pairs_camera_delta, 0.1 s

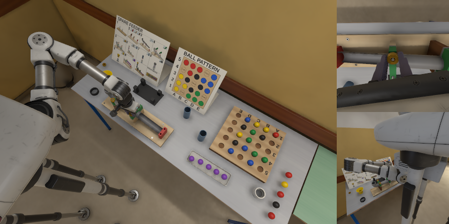R -203 8 994, 1 45 89, -91 -36 19, 24. Base. Camera 1770, -1 -46 -89

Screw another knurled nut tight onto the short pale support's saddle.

position x=+1 y=+1 z=+1 rotation rx=+0.3 ry=+13.1 rz=+25.5 grip=-24 | base forward=+0 left=+0 turn_left=+0.0
